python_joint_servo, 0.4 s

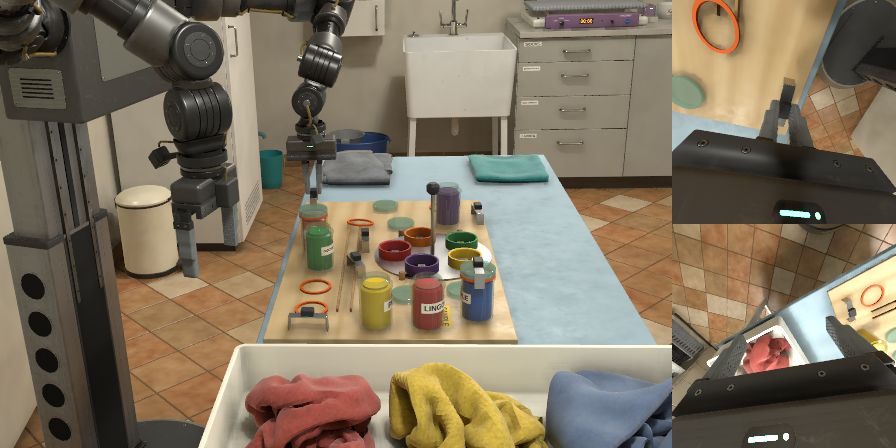R joints -59 139 30 106 -48 13 147, 499 -396 1068, 0 0 -100, 0 100 0, 110. L joints 83 44 -119 123 -63 -21 -86, 375 295 929, 0 0 -100, -95 -33 0, 15. Torso joints 880. Base. Camera 1059 -1341 1522, -34 87 -36, 94 35 -4
right.servo_j([-1.023, 2.427, 0.523, 1.844, -0.835, 0.227, 2.568])
right.gripper.move(0.110)
left.servo_j([1.456, 0.774, -2.070, 2.147, -1.107, -0.375, -1.506])
left.gripper.move(0.015)
torso.move(0.880)
base.move(0.000, 0.000, 0.000)

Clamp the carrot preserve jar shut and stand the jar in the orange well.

right.servo_j([-1.021, 2.427, 0.524, 1.847, -0.836, 0.227, 2.570])
left.servo_j([1.589, 0.558, -2.004, 2.161, -1.200, -0.221, -1.274])
left.gripper.move(0.007)
